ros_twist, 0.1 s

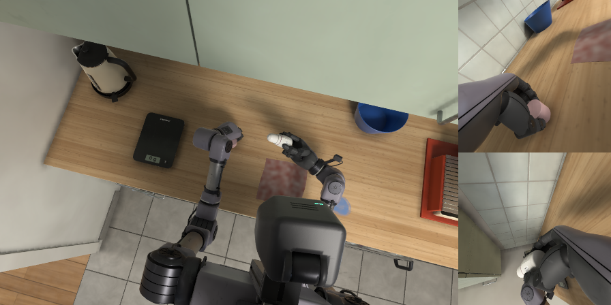R 504 -8 1134, -5 87 49, 76 35 -55, 33, tips 15 22 124, 23 70 126, 5 70 125, -12 43 56, -28 40 51. L 519 174 931, 0 0 -100, -77 64 0, 30, tips 16 -24 124, 22 -69 125, 5 -68 125, -12 -43 56, -28 -40 50. Base. Camera 187 104 2094, 24 6 -97, 24 -97 0

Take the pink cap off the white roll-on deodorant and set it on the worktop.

right_twist: {linear: {x: 0.004, y: 0.012, z: -0.019}, angular: {x: 0.40, y: 0.94, z: 0.55}}
right_gripper: {position: 0.018}
right_thumb: {thumb_x: 0.000, thumb_y: 0.000, thumb_z: 0.000}
right_index: {index_x: 0.000, index_y: 0.000, index_z: 0.000}
right_middle: {middle_x: 0.000, middle_y: 0.000, middle_z: 0.000}
right_ring: {ring_x: 0.000, ring_y: 0.000, ring_z: 0.000}
right_little: {little_x: 0.000, little_y: 0.000, little_z: 0.000}
left_twist: {linear: {x: -0.001, y: 0.000, z: -0.028}, angular: {x: 0.00, y: 0.00, z: 0.00}}
left_gripper: {position: 0.015}
left_thumb: {thumb_x: 0.000, thumb_y: 0.000, thumb_z: 0.000}
left_index: {index_x: 0.000, index_y: 0.000, index_z: 0.000}
left_middle: {middle_x: 0.000, middle_y: 0.000, middle_z: 0.000}
left_ring: {ring_x: 0.000, ring_y: 0.000, ring_z: 0.000}
left_little: {little_x: 0.000, little_y: 0.000, little_z: 0.000}
cmd_vel: {linear: {x: 0.000, y: 0.000}, angular: {z: 0.00}}
